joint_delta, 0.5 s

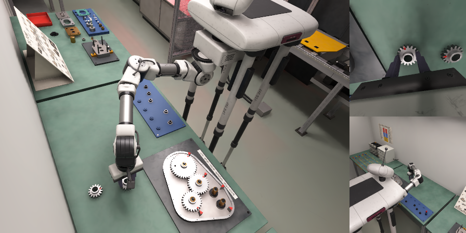R joints 9 107 -103 77 -71 82 155, 772 289 18, 0 0 -100, 100 0 0, 41. Torso joints 575. Base. Camera 922 681 832, -45 -53 -72, -84 53 13

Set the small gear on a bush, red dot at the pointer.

R500500500499500500499460 B500500500
